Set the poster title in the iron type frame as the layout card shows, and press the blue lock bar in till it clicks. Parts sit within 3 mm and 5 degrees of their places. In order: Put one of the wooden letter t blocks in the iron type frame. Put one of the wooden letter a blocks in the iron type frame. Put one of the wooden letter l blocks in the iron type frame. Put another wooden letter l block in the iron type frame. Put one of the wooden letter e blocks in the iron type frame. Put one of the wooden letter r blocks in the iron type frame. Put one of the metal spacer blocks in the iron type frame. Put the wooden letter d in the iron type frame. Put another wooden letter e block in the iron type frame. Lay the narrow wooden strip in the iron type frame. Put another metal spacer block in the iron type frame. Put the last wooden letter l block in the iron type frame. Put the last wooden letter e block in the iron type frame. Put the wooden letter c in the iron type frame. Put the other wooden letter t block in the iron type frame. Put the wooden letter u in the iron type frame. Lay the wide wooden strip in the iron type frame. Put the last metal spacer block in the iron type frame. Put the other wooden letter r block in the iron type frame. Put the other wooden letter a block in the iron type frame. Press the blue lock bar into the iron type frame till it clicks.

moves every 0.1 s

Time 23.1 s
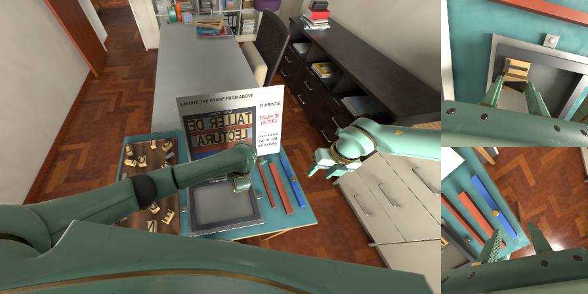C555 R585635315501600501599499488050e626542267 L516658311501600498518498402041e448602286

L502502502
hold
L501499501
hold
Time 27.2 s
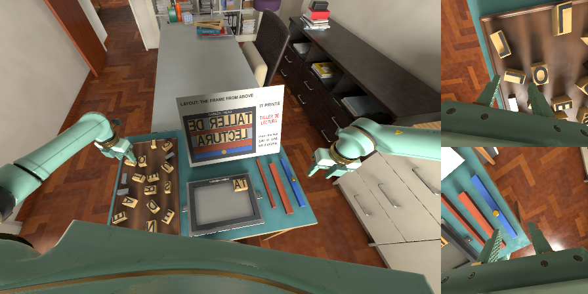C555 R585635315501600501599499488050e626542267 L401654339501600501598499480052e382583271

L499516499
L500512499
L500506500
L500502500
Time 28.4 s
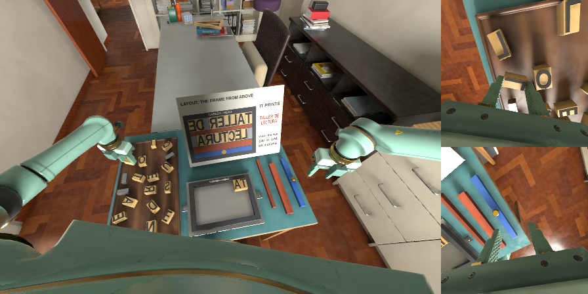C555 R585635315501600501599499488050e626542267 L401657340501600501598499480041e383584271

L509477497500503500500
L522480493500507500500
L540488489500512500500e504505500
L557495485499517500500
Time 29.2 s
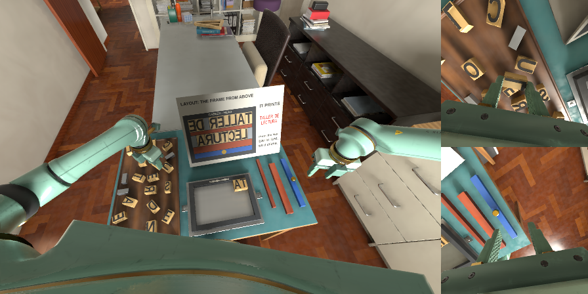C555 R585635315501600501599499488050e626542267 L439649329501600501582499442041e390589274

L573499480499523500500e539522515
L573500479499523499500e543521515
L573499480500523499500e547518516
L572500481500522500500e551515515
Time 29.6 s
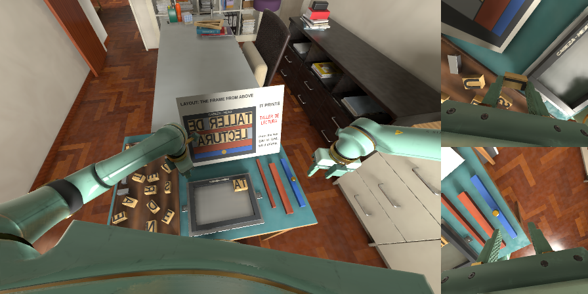C555 R585635315501600501599499488050e626542267 L469648320502600499558499419041e408598281

L573499481500522500500e555512515
L573499480500522499500e557509512
L566500482500521499500e553506508
L555503485500517499500
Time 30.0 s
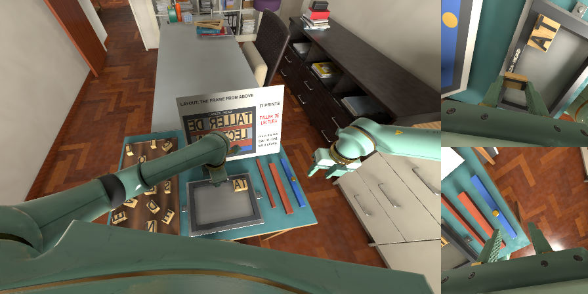C555 R585635315501600501599499488050e625542267 L498648312501600499530499405041e431602286

L539506489500512499500
L521508494500507499500
L507508498
hold
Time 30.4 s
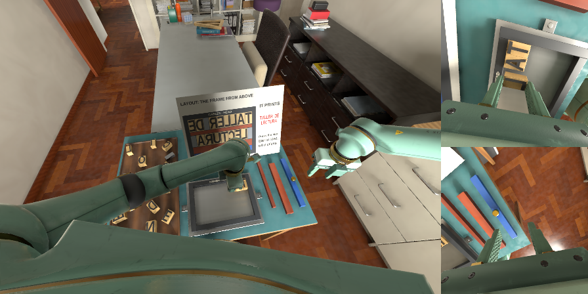C555 R585635315501600501599499488050e625542267 L509651309501600498518498402041e440602286

hold
L499500500
hold
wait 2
L499502500
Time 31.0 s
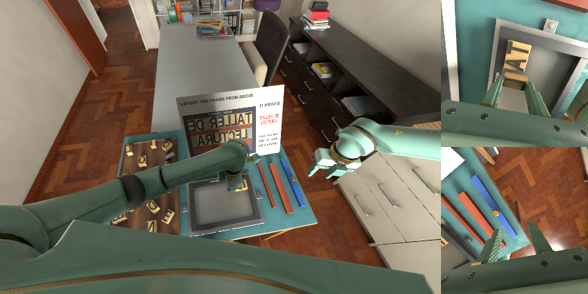C555 R585635315501600501599499488050e626542267 L509652309502600498518498402041e440602286

L499505501
L499511501
L500514500501500500500
L501513500
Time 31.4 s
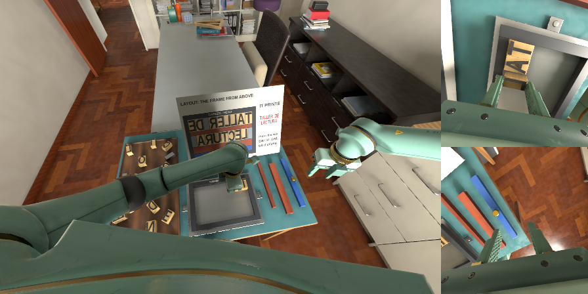C555 R585635315501600501599499488050e626542267 L509656309501600499519498402041e440603285

L502508501
L502504502
L502501502
hold
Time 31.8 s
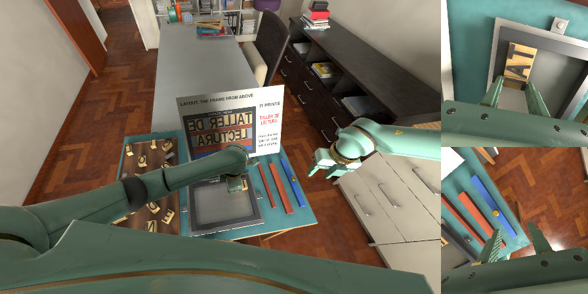C555 R585635315501600501599499488050e626542267 L510659310501600499518499402041e441603285

L501499501
hold
hold
L500500500500500500515
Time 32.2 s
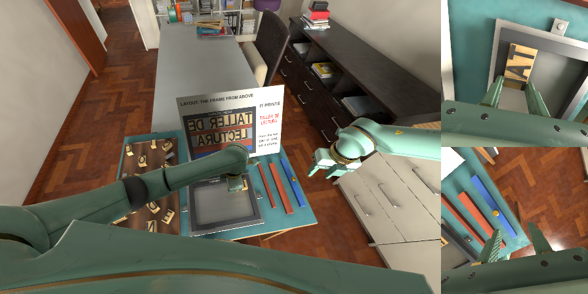C555 R585635315501600501599499488050e626542267 L510658310501600499518499402041e442603285

L500500500500500500507
L500499499
L499495499
L498491499
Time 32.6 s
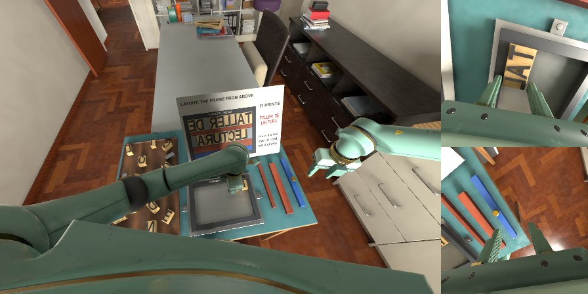C555 R585635315501600501599499488050e626542267 L510658310501600499518499402048e442603285

L494485499
L488481498
L472485496500498500500
L456492493500497500500
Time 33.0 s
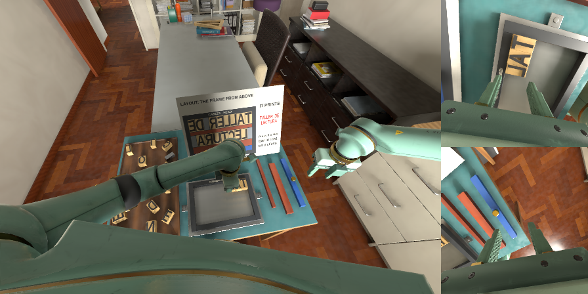C555 R585635315501600501599499488050e625542267 L504651309502600500519499402048e435603286

L444498489499497500500
L438500488499496501505e443497482
L436501489499496501500e442493478
L435500490500496500500
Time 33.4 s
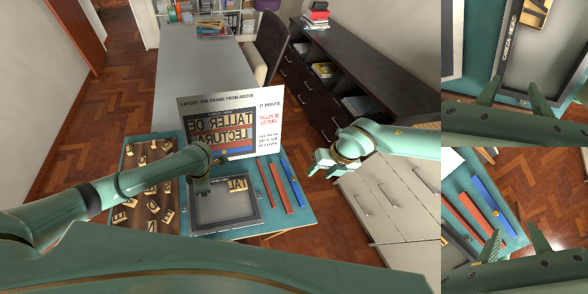C555 R585635315501600501599499488050e626542267 L480651305502600499525499403053e412601279

L433500496500496500500
L431500506499496501500
L429500525499496501500
L427499542499496500500e464470494
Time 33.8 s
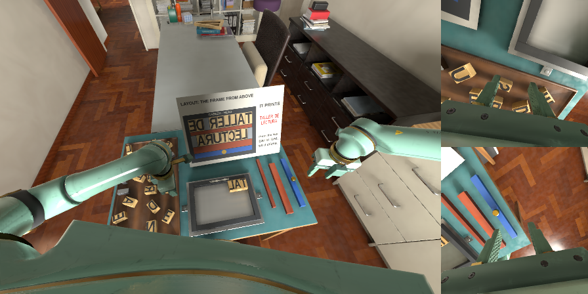C555 R585635315501600501599499488050e626542267 L452651308502600499530499405053e390591271

L424499556500496500500e475474499
L422499562500496501500
L421499565501496501500
L423499564501496500500
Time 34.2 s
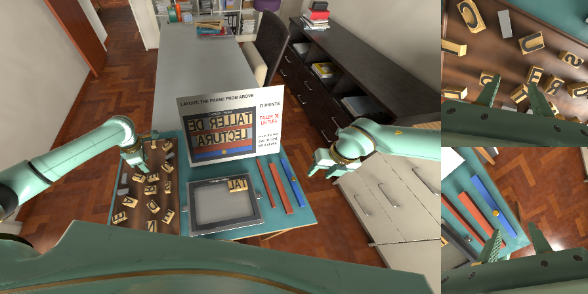C555 R585635315501600501599499488050e626542267 L420651333502600498535498407053e383582274

L431499556501497500500
L443500546501497501500
L463502530
L482504515
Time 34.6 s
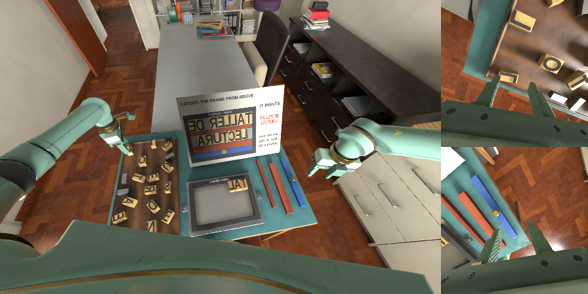C555 R585635315501600501599499488050e626542267 L396651352503600499539498408053e388580283

L493503505
hold
L501501500
hold
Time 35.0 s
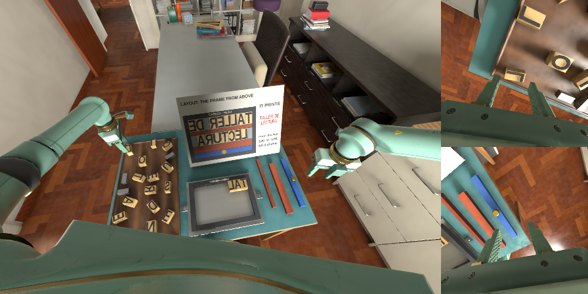C555 R585635315501600501599499488050e626542267 L394652354502600499539499408053e389580285

hold
hold
L500503499500499500500
L500507499
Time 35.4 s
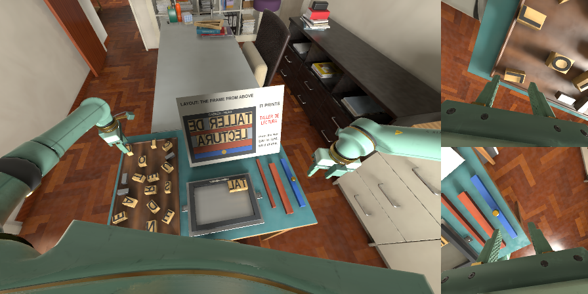C555 R585635315501600501599499488050e626542267 L394653354502600499540499408053e389580285

L500513499500499500500
L500517499
L500515499
L500509499
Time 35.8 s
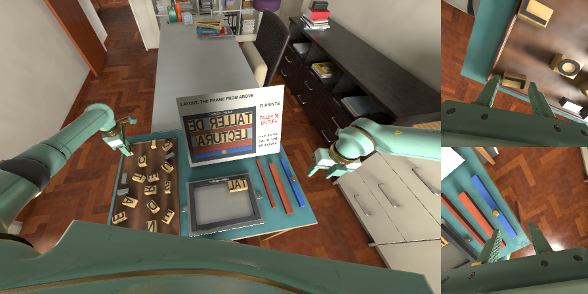C555 R585635315501600501599499488050e626542267 L394659353502600499540499409053e392582286

hold
L500501500500500500460
L500499500500500500460
L500499500500500500460
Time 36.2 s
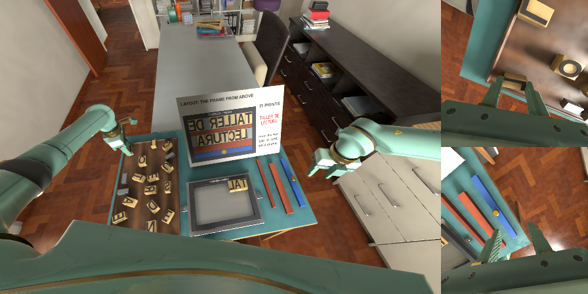C555 R585635315501600501599499488050e626542267 L394659353502600499540499409041e393583286

L500499500500500500490
L500499500500500500490
L500495499500500500490
L500490499
L500482499
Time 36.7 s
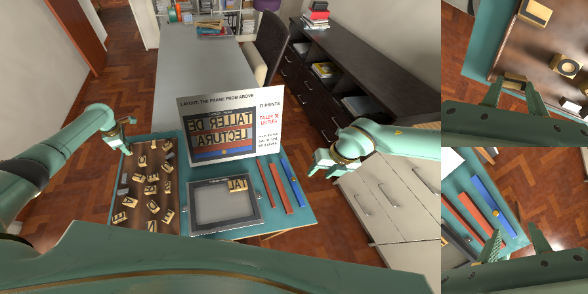C555 R585635315501600501599499488050e626542267 L394658353501600499540499409041e391582285

L503476498
L514477494500501500500
L528483488500502500500
L546491481500503500500
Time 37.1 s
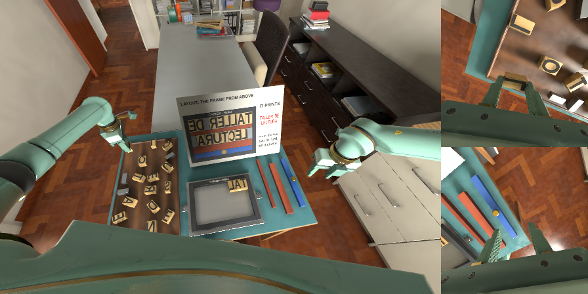C555 R585635315501600501599499488050e626542267 L400649351501600500539500408041e387580282

L559497475499503499500
L568500472499504499500
L571501471499505499500
L572501470499505500500
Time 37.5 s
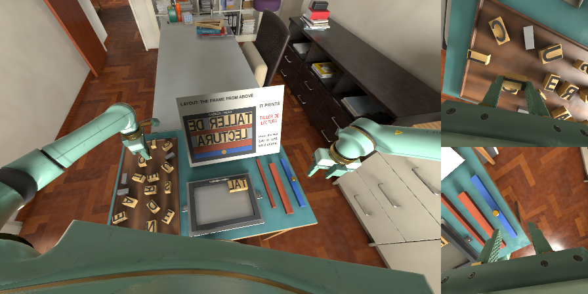C555 R585635315501600501599499488050e626542267 L426648340501600500534499406041e388583280

L573501470499504500500e524520505
L572501471500504500500e530522507
L572501471500504499500e534521509
L571500471500505499500e538519511
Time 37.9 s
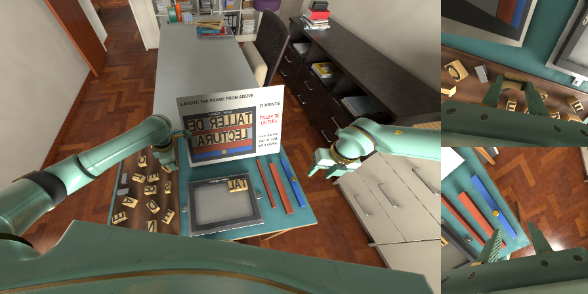C555 R585635315501600501599499488050e626542267 L456648328501600500529499404041e400592283

L571500470499505499500e543518510
L570500470499504500500
L569499470500504500500
L564501472500504500500
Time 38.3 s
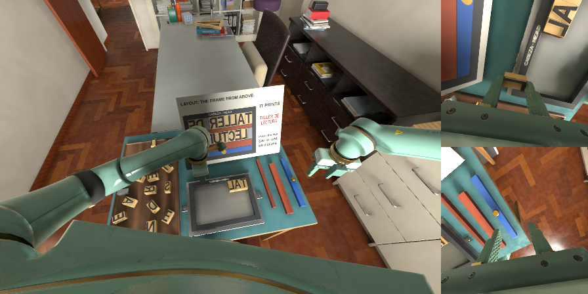C555 R585635315501600501599499488050e626542267 L485649316501600499522499403041e419598287

L557502476500504499500
L541505483
L525508490500501499500
L510508495
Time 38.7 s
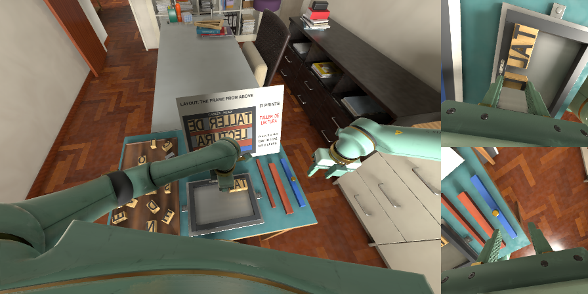C555 R585635315501600501599499488050e625542267 L503651308501600499519498402041e434601288

L502505499
hold
L500500500
hold
hold
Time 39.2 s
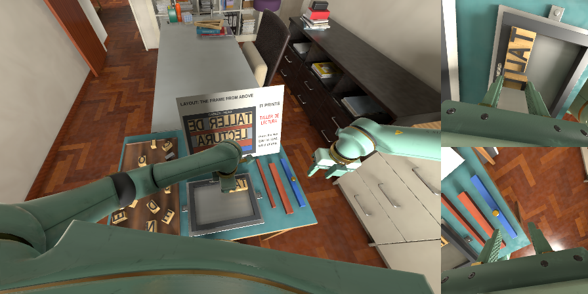C555 R585635315501600501599499488050e626542267 L504652308502600499519498402041e434601287

L499502500
L499505499
L499510499
L500514500
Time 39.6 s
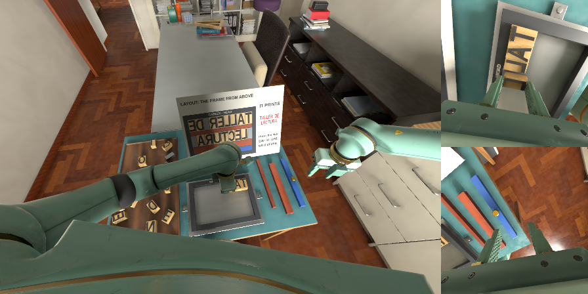C555 R585635315501600501599499488050e626542267 L504655308501600498519498402041e434602286

L501512501
L502508502
L502503502
L502501502
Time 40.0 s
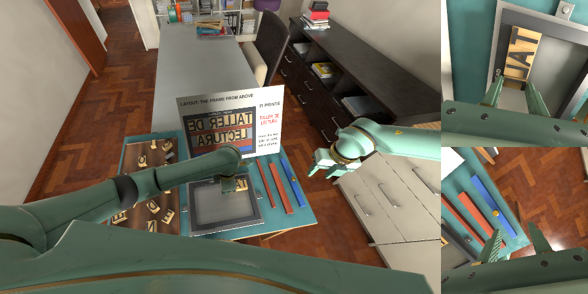C555 R585635315501600501599499488050e626542267 L505659309502600498519498402041e436602286

hold
hold
hold
L499500500500500500515
L500500500500500500508
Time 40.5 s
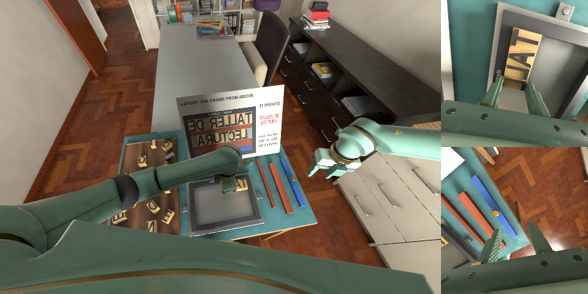C555 R585635315501600501599499488050e626542267 L505659309502600499519498402053e436602286

hold
L500499499
L499497499
L499493500
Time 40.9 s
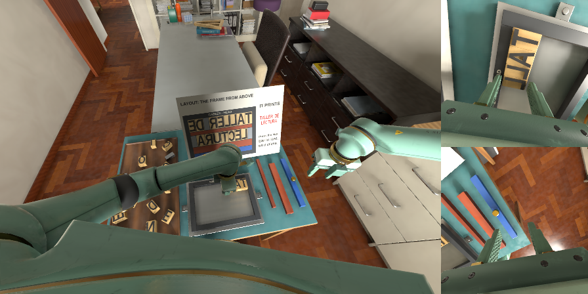C555 R585635315501600501599499488050e626542267 L505658309502600499519498402049e436602286

L497488501501498500500e498500500
L491482501500494500500e493500500
L476483503500485500500
L458489506500473500500
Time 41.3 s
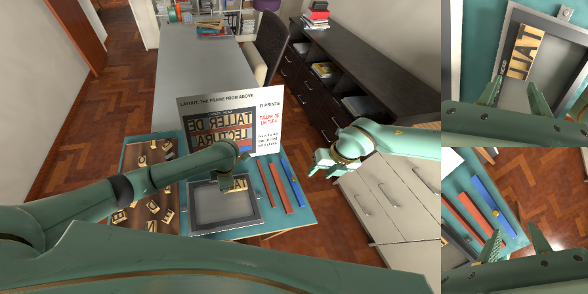C555 R585635315501600501599499488050e625542267 L500652310502600499528499404049e431602286

L441495508500462500500
L430499508499455500500
L426500508499451501503
L424500509499450501500e446487476
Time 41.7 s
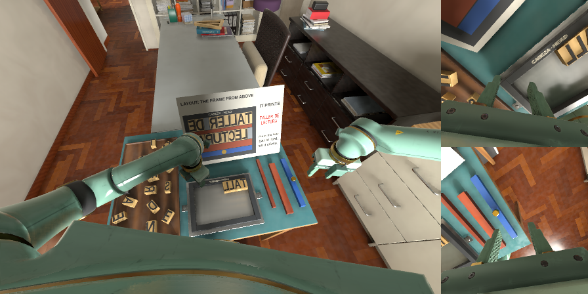C555 R585635315501600501599499488050e626542267 L474651314502600500579498438052e409599279

L425500510500451500500
L425500510500451500500
L431500510500455501500
L440501508500462501500
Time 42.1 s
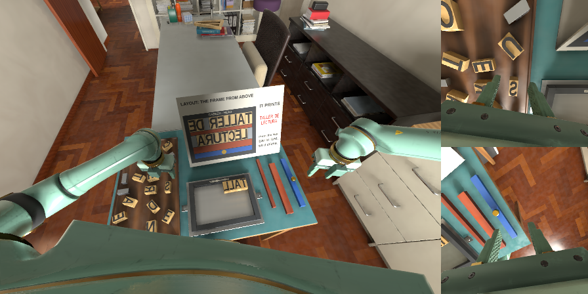C555 R585635315501600501599499488050e626542267 L444651320502600501600498503052e389591269

L456502506500472501500
L474503503500484500500
L489502501500493500500
hold
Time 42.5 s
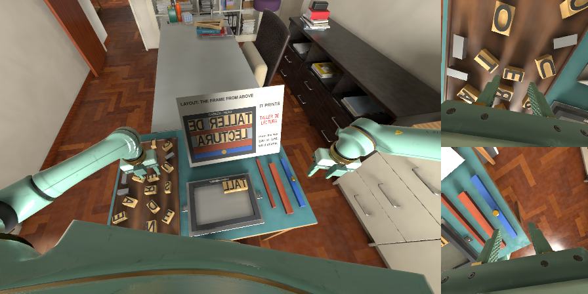C555 R585635315501600501599499488050e626542267 L431652322501600502595498531052e383587266

L500500500
hold
L500500500
hold
hold
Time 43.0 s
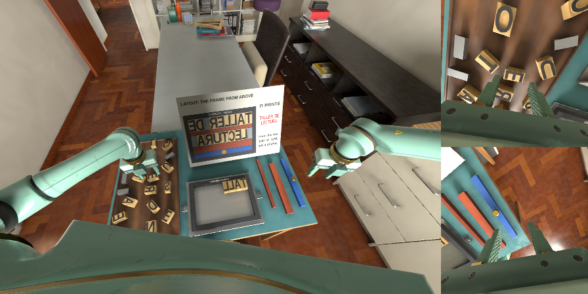C555 R585635315501600501599499488050e626542267 L431652322501600502595499531052e383587266

L500503500500500500497
L500507499500499500507e504506497
L500513499
L499517500
